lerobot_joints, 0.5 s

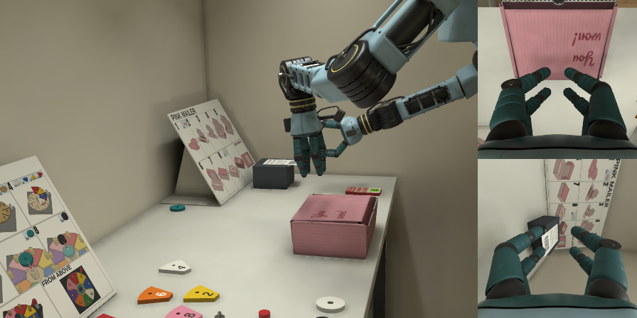R joints -26 32 -3 96 -60 -1 90, 469 -347 951, 92 8 -38, 38 1 93, 39, tips 19 -28 131, 19 28 131, -19 28 131, -19 -28 131. L joints 38 22 -64 93 50 -96 -30, 390 65 967, -14 -1 -99, -3 100 0, 19, tips 18 18 131, 19 -17 131, -19 -18 131, -19 18 131. Torso joints 907. Base. Camera 87 1365 1263, 34 -92 -20, -94 -34 -4
{"right_j1.pos": -26.3, "right_j2.pos": 31.6, "right_j3.pos": -2.7, "right_j4.pos": 96.4, "right_j5.pos": -59.7, "right_j6.pos": -1.1, "right_j7.pos": 90.2, "right_grip.pos": 35, "right_thumb_x.pos": 18.7, "right_thumb_y.pos": -28.1, "right_thumb_z.pos": 130.9, "right_index_x.pos": 18.6, "right_index_y.pos": 27.5, "right_index_z.pos": 131.3, "right_middle_x.pos": -18.6, "right_middle_y.pos": 27.7, "right_middle_z.pos": 131.0, "right_ring_x.pos": -18.6, "right_ring_y.pos": -28.0, "right_ring_z.pos": 131.2, "left_j1.pos": 37.8, "left_j2.pos": 22.1, "left_j3.pos": -63.7, "left_j4.pos": 92.6, "left_j5.pos": 50.1, "left_j6.pos": -96.1, "left_j7.pos": -29.6, "left_grip.pos": 17, "left_thumb_x.pos": 18.3, "left_thumb_y.pos": 17.8, "left_thumb_z.pos": 131.4, "left_index_x.pos": 18.6, "left_index_y.pos": -17.5, "left_index_z.pos": 131.1, "left_middle_x.pos": -18.6, "left_middle_y.pos": -18.0, "left_middle_z.pos": 131.2, "left_ring_x.pos": -18.6, "left_ring_y.pos": 18.0, "left_ring_z.pos": 131.1, "t1.pos": 906.9, "forward.pos": 0.0, "left.pos": 0.0, "turn_left.pos": 0.0}

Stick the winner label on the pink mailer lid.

{"right_j1.pos": -30.0, "right_j2.pos": 27.9, "right_j3.pos": 11.6, "right_j4.pos": 90.8, "right_j5.pos": -61.3, "right_j6.pos": 13.0, "right_j7.pos": 88.7, "right_grip.pos": 36, "right_thumb_x.pos": 18.7, "right_thumb_y.pos": -28.1, "right_thumb_z.pos": 131.3, "right_index_x.pos": 18.6, "right_index_y.pos": 27.8, "right_index_z.pos": 131.4, "right_middle_x.pos": -18.6, "right_middle_y.pos": 28.3, "right_middle_z.pos": 131.6, "right_ring_x.pos": -18.6, "right_ring_y.pos": -28.3, "right_ring_z.pos": 131.2, "left_j1.pos": 37.9, "left_j2.pos": 22.0, "left_j3.pos": -63.7, "left_j4.pos": 92.4, "left_j5.pos": 50.1, "left_j6.pos": -96.0, "left_j7.pos": -29.7, "left_grip.pos": 17, "left_thumb_x.pos": 18.3, "left_thumb_y.pos": 18.0, "left_thumb_z.pos": 131.5, "left_index_x.pos": 18.6, "left_index_y.pos": -17.8, "left_index_z.pos": 131.2, "left_middle_x.pos": -18.6, "left_middle_y.pos": -18.4, "left_middle_z.pos": 131.3, "left_ring_x.pos": -18.6, "left_ring_y.pos": 18.3, "left_ring_z.pos": 131.2, "t1.pos": 907.3, "forward.pos": 0.0, "left.pos": 0.0, "turn_left.pos": 0.0}
